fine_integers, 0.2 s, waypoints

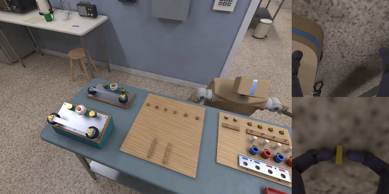R 293 -410 1, 0 0 -100, 65 76 0, 22, tips 0 -19 130, 0 19 130. L 292 341 315, 8 -24 -97, 94 34 0, 126, tips 0 75 146, 0 -74 147. Base. Camera 1146 -550 1653, -69 -14 -71, -20 98 0
29297,-40999,104,-10820,-29470,24,2199,0,-1945,12998,0,1914,13048,29175,34055,31496,16841,23911,-2181,12610,0,7456,14602,0,-7403,14656,0,0,0

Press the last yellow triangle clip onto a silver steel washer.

29316,-40994,138,-10819,-29474,19,1556,0,-1712,13000,0,1424,13048,29175,34055,31495,16844,23915,-2177,12610,0,7456,14602,0,-7403,14656,10,24,1
